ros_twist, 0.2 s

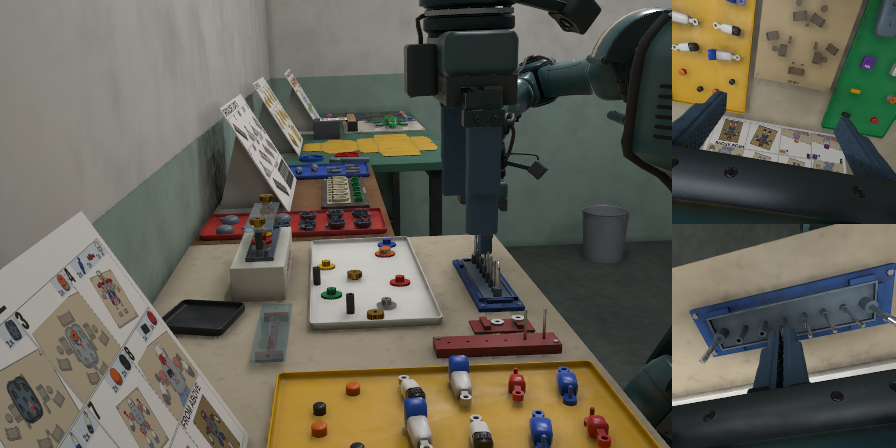R 287 -266 68, 0 0 -100, -3 100 0, 3. L 426 376 305, 0 0 -100, 0 100 0, 110. Base. Camera 514 904 429, 2 -97 -26, -100 -1 -4

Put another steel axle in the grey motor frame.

right_twist: {linear: {x: -0.001, y: 0.003, z: -0.012}, angular: {x: 0.00, y: 0.00, z: 0.00}}
right_gripper: {position: 0.000}
left_twist: {linear: {x: 0.000, y: 0.000, z: 0.000}, angular: {x: 0.00, y: 0.00, z: 0.00}}
left_gripper: {position: 0.110}
cmd_vel: {linear: {x: 0.000, y: 0.000}, angular: {z: 0.00}}
